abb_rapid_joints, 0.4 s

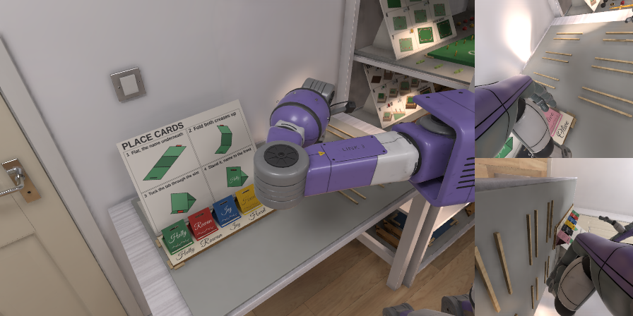R joints 98 50 -99 121 52 -12 -58, 461 18 902, 75 44 -50, -52 85 -4, 0, tips 22 44 80, 17 46 124, 6 44 74, -10 40 66. L joints 115 101 -81 136 84 -73 29, 342 336 988, -24 3 -97, -96 14 24, 70, tips 15 -4 124, 22 -89 125, 4 -90 125, -12 -90 122. Torso joints 413. Base. Camera -381 595 1531, 81 -4 -58, -11 -99 -9
T_ROB_R: MoveAbsJ [97.7,49.7,-98.9,120.7,51.8,-12.0,-57.7], vmax, fine, tool0;
T_ROB_R: g_MoveTo 0.0;
T_ROB_R: Set_thumb [21.5,44.0,80.5];
T_ROB_R: Set_index [17.4,46.5,124.1];
T_ROB_R: Set_middle [5.9,43.8,74.4];
T_ROB_R: Set_ring [-9.7,39.8,66.4];
T_ROB_L: MoveAbsJ [114.7,100.6,-81.4,136.3,83.7,-73.0,28.9], vmax, fine, tool0;
T_ROB_L: g_MoveTo 70.2;
T_ROB_L: Set_thumb [14.9,-4.3,124.4];
T_ROB_L: Set_index [21.5,-89.4,125.3];
T_ROB_L: Set_middle [3.5,-89.7,125.2];
T_ROB_L: Set_ring [-12.4,-89.7,121.8];
Set_torso [413.4];
Set_base [0.0,0.0,0.0];

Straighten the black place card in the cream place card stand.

T_ROB_R: MoveAbsJ [97.6,49.7,-98.9,120.8,51.7,-12.0,-57.7], vmax, fine, tool0;
T_ROB_R: Set_thumb [21.5,44.1,80.6];
T_ROB_R: Set_index [17.0,48.2,124.7];
T_ROB_R: Set_middle [5.9,43.7,75.0];
T_ROB_L: MoveAbsJ [114.8,101.7,-80.7,140.1,83.7,-71.4,28.7], vmax, fine, tool0;
T_ROB_L: g_MoveTo 96.0;
T_ROB_L: Set_thumb [14.8,12.1,123.4];
T_ROB_L: Set_index [21.3,-102.8,125.3];
T_ROB_L: Set_middle [4.5,-105.9,125.2];
T_ROB_L: Set_ring [-12.4,-103.8,121.9];
